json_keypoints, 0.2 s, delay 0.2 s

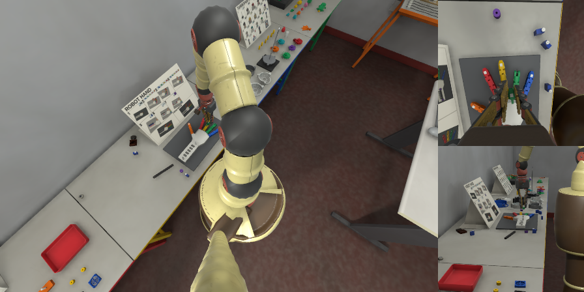R 422 -258 89, -6 1 -100, -100 -8 6, 15. Camera 15 142 973, 26 -31 -91, -77 -64 0
{"arm": {"points": [429.2, -259.3, 208.3, 439.9, -256.9, 87.5, 405.0, -259.6, 89.5]}}

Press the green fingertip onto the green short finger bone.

{"arm": {"points": [408.3, -319.7, 178.9, 410.1, -319.6, 58.5, 389.9, -317.5, 59.9]}}
